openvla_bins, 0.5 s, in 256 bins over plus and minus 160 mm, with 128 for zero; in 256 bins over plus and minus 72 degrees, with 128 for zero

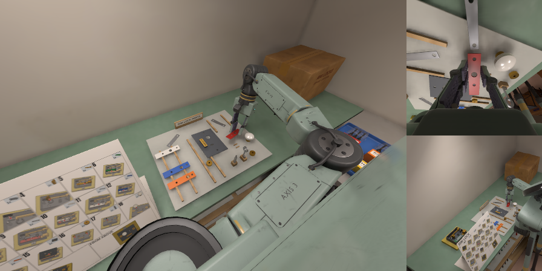R 158 -27 686, -15 82 56, 76 46 -47, 26. Base. Head -30 48. Camera 541, 0 -67 -74

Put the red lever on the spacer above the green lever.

130 124 129 126 159 140 42 128 128 128 128 128
